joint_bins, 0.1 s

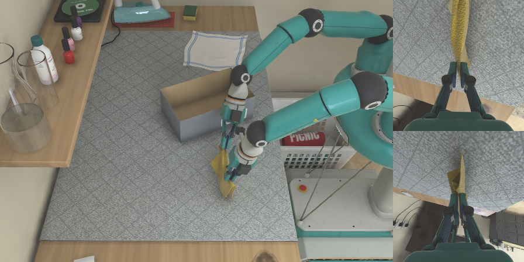R joints -24 75 53 11 37 97, 635 180 110, 20 53 -83, -96 -6 -27, 2. L joints 14 46 80 -17 36 -92, 627 314 109, 28 -9 -96, -96 -5 -27, 7. Torso joints 536. Camera 738 1081 1151, 0 -68 -74, -100 0 1

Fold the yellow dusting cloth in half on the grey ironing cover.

126 121 152 128 101 123 14 131 122 149 124 102 129 17 128
